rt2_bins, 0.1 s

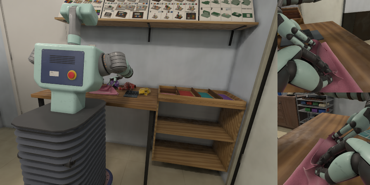R 525 -52 870, -68 -3 -73, -5 100 0, 0, tips 13 36 103, 17 46 104, 3 47 103. L 519 73 869, -68 -3 -73, -4 100 0, 0, tips 13 -36 102, 18 -45 104, 3 -45 103. Base. Camera -650 -471 1158, 95 13 -27, 15 -99 6

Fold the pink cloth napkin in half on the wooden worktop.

0 125 128 134 128 128 127 255 128 128 128 128 128 128 128 128 128 125 128 135 128 128 127 255 128 128 128 128 128 128 128 128 128 128 128 128
